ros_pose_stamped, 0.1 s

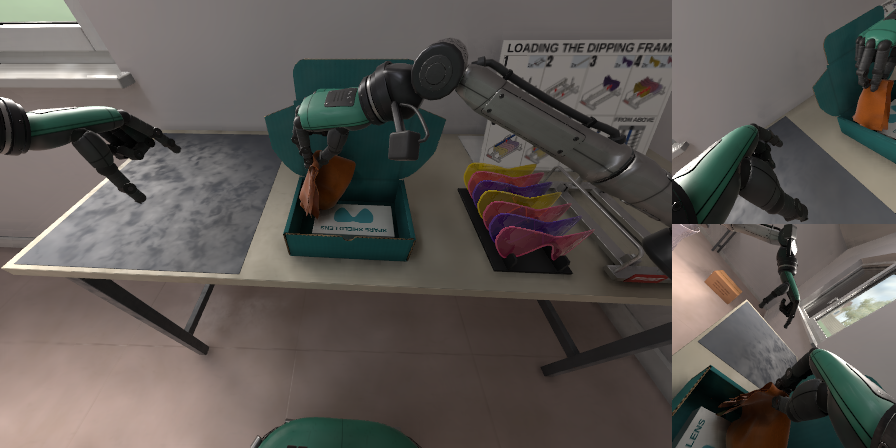R 542 69 169, 30 30 -91, 7 94 33, 0, tips 16 35 126, 25 49 125, 6 50 126, -10 43 56, -22 42 50. L 498 320 171, 20 -26 -94, -95 19 -26, 61, tips 15 5 125, 15 -98 126, 7 -43 74, -10 -40 66, -21 -39 59. Base. Head 3 34. Camera 192 5 392, 67 5 -74, 6 -100 -1
right_pose: {position: {x: 0.5418, y: 0.0692, z: 0.1686}, orientation: {x: 0.058, y: 0.975, z: 0.161, w: 0.143}}
right_gripper: {position: 0.0000}
right_thumb: {thumb_x: 0.0156, thumb_y: 0.0349, thumb_z: 0.1256}
right_index: {index_x: 0.0247, index_y: 0.0487, index_z: 0.1252}
right_middle: {middle_x: 0.0063, middle_y: 0.0501, middle_z: 0.1263}
right_ring: {ring_x: -0.0104, ring_y: 0.0426, ring_z: 0.0559}
right_little: {little_x: -0.0218, little_y: 0.0418, little_z: 0.0505}
left_pose: {position: {x: 0.4976, y: 0.3199, z: 0.1710}, orientation: {x: 0.613, y: -0.772, z: 0.167, w: 0.000}}
left_gripper: {position: 0.0607}
left_thumb: {thumb_x: 0.0148, thumb_y: 0.0050, thumb_z: 0.1247}
left_index: {index_x: 0.0152, index_y: -0.0983, index_z: 0.1255}
left_middle: {middle_x: 0.0066, middle_y: -0.0432, middle_z: 0.0739}
left_ring: {ring_x: -0.0099, ring_y: -0.0400, ring_z: 0.0662}
left_little: {little_x: -0.0212, little_y: -0.0389, little_z: 0.0593}
base: {forward: 0.0000, left: 0.0000, turn_left: 0.000}
head: {pan: 0.058, tilt: 0.594}

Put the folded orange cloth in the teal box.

right_pose: {position: {x: 0.5407, y: 0.0630, z: 0.1559}, orientation: {x: 0.050, y: 0.975, z: 0.166, w: 0.139}}
right_thumb: {thumb_x: 0.0158, thumb_y: 0.0518, thumb_z: 0.1204}
right_index: {index_x: 0.0221, index_y: 0.0424, index_z: 0.1226}
right_middle: {middle_x: 0.0058, middle_y: 0.0428, middle_z: 0.1225}
right_ring: {ring_x: -0.0106, ring_y: 0.0428, ring_z: 0.0557}
right_little: {little_x: -0.0214, little_y: 0.0418, little_z: 0.0503}
left_gripper: {position: 0.0606}
left_thumb: {thumb_x: 0.0149, thumb_y: 0.0050, thumb_z: 0.1247}
left_index: {index_x: 0.0152, index_y: -0.0982, index_z: 0.1256}
left_middle: {middle_x: 0.0066, middle_y: -0.0440, middle_z: 0.0744}
left_ring: {ring_x: -0.0099, ring_y: -0.0401, ring_z: 0.0656}
left_little: {little_x: -0.0209, little_y: -0.0390, little_z: 0.0591}
base: {forward: 0.0000, left: -0.0001, turn_left: 0.000}
head: {pan: 0.060, tilt: 0.593}
